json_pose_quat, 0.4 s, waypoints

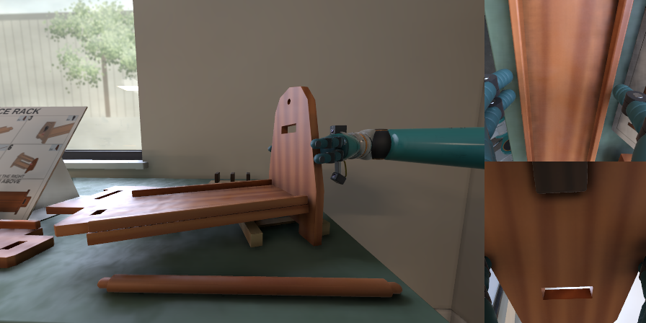R 487 -160 152, -12 99 -5, -99 -12 0, 126, tips 0 -80 142, 12 82 141, -12 77 144. L 481 454 40, 0 0 -100, 98 -18 0, 102, tips 0 59 147, 12 -60 148, -12 -60 148. Base. Head -9 6. Camera 179 -13 160, 98 -15 -10, -15 -99 0
{"right": {"position": [0.487, -0.160, 0.152], "rotation": [0.459, -0.543, 0.480, 0.515], "gripper": 0.126, "thumb": [0.000, -0.080, 0.142], "index": [0.012, 0.082, 0.141], "middle": [-0.012, 0.077, 0.144]}, "left": {"position": [0.481, 0.454, 0.040], "rotation": [0.001, -0.769, -0.639, -0.001], "gripper": 0.102, "thumb": [0.000, 0.059, 0.147], "index": [0.012, -0.060, 0.148], "middle": [-0.012, -0.060, 0.148]}, "base": [0.000, 0.000, 0.000], "head": [-0.150, 0.100]}

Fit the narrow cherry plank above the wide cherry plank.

{"right": {"position": [0.488, -0.162, 0.149], "rotation": [0.456, -0.546, 0.482, 0.511], "thumb": [0.000, -0.049, 0.151], "index": [0.012, 0.063, 0.148], "middle": [-0.012, 0.055, 0.151]}, "left": {"position": [0.482, 0.453, 0.024], "gripper": 0.114, "thumb": [0.000, 0.067, 0.145], "index": [0.012, -0.064, 0.146], "middle": [-0.012, -0.064, 0.147]}, "head": [-0.145, 0.102]}
